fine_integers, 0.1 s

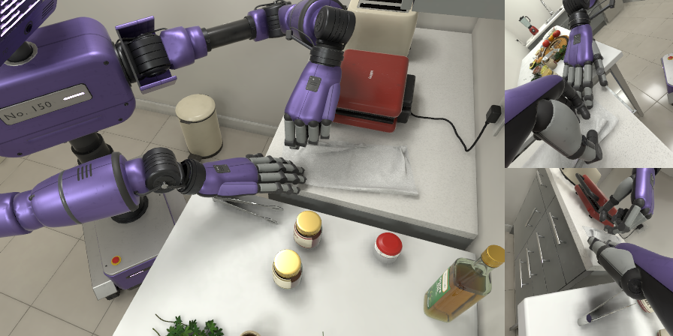R 637 454 861, 12 16 -98, -2 99 16, 52, tips 97 182 131, 47 251 169, 8 268 178, -31 254 170, -70 215 149. L 561 689 965, -2 6 -100, -60 80 6, 16, tips 29 -52 196, 30 -112 198, 11 -76 130, -17 -70 116, -37 -68 104. Camera 1203 285 1754, -59 21 -78, 42 91 -7
63654,45398,86078,-140,30128,2487,5164,9669,18172,13054,4684,25081,16894,765,26831,17779,-3103,25355,17046,-7027,21491,14861,56137,68887,96531,9954,-29773,-1051,1581,2885,-5228,19612,2969,-11245,19815,1108,-7613,12978,-1724,-7031,11592,-3727,-6833,10424

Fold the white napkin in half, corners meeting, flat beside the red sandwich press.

63663,45385,86023,-135,30125,2410,5109,9716,18191,13026,4664,25108,16889,819,26740,17922,-3118,25366,17031,-7024,21487,14865,54340,66567,95912,12142,-28917,-305,1572,2892,-5205,19622,2957,-11235,19805,1099,-7619,12995,-1732,-7037,11540,-3681,-6821,10429
